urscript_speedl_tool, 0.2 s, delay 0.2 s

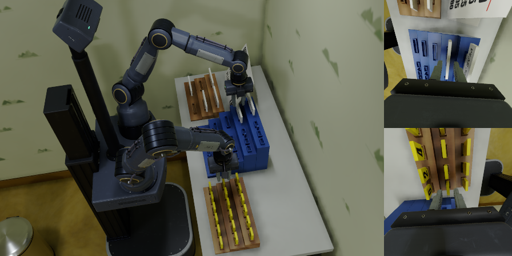R 23 1267 831, 0 100 0, -99 0 -13, 29. L 105 1168 1142, 0 100 0, 99 0 13, 28. Base. Camera 1370, -6 75 65, 100 8 0

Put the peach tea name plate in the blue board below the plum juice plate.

speedl(in_tool([-0.002, 0.001, -0.001, 0.00, 0.00, 0.00]), a=5) # right
rq_move(189) # right
speedl(in_tool([0.201, -0.071, 0.037, 0.00, 0.00, 0.00]), a=5) # left
rq_move(190) # left
set_base([0.000, 0.000, 0.00])
